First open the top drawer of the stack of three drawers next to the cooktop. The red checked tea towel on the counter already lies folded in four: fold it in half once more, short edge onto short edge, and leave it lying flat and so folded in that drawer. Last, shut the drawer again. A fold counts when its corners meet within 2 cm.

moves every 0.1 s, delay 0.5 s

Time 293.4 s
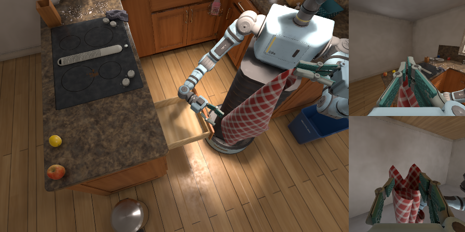C564 R554730358574509434567500575060e547719445 L585603333405500530530500595002e650658337

hold
hold
hold
hold
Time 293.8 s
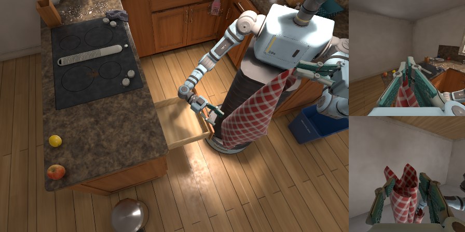C564 R554730358574509434567500575060e547719445 L585603333405500530530500595002e650658337

hold
hold
hold
hold
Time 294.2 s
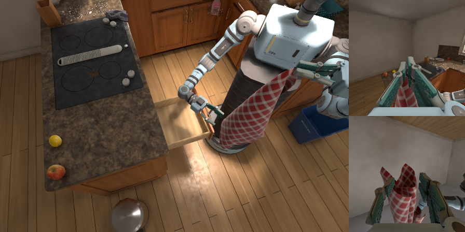C564 R554730358574509434567500575060e547719445 L585603333405500530530500595002e650658337

hold
hold
hold
hold
